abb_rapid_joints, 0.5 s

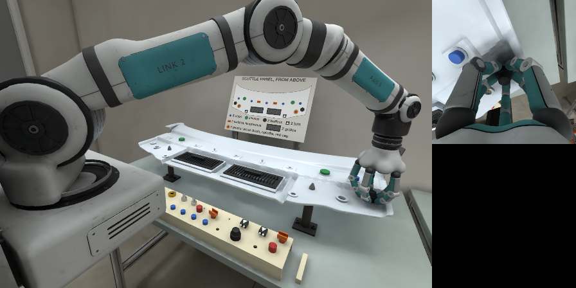R joints 40 62 54 0 64 133, 605 -463 157, 0 0 -100, -99 -11 0, 28, tips 0 -21 146, 19 -9 147, 16 16 146, -9 21 146, -21 -4 146. Torso joints 752. Base. Camera -66 -357 485, 80 50 -33, 53 -85 1
MoveAbsJ [40.4,62.1,53.5,0.0,64.0,133.1], vmax, fine, tool0;
g_MoveTo 27.6;
Set_thumb [0.0,-20.7,146.2];
Set_index [19.3,-8.7,146.8];
Set_middle [15.7,15.7,146.2];
Set_ring [-9.0,20.5,146.1];
Set_little [-21.1,-3.8,146.0];
Set_torso [751.7];
Set_base [0.0,0.0,0.0];

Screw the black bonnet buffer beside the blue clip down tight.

MoveAbsJ [40.4,62.2,53.5,0.0,64.1,133.4], vmax, fine, tool0;
g_MoveTo 39.9;
Set_thumb [0.0,-27.6,146.2];
Set_index [26.7,-8.8,146.3];
Set_middle [17.0,22.3,146.2];
Set_ring [-15.7,23.4,146.0];
Set_little [-26.5,-8.2,146.1];
